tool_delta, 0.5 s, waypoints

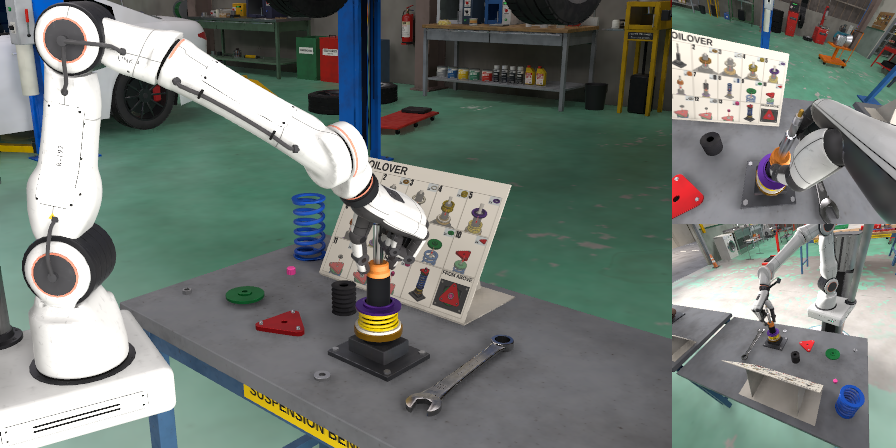R 70 482 1270, -15 93 33, 92 0 40, 19, tips 21 37 177, 21 91 178, 10 64 89, -15 60 80, -31 59 73. Camera 1391, -1 31 95, 100 2 0

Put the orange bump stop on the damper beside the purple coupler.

R500500500500500500507t500495500i500506500m500500501r500500501l500499501
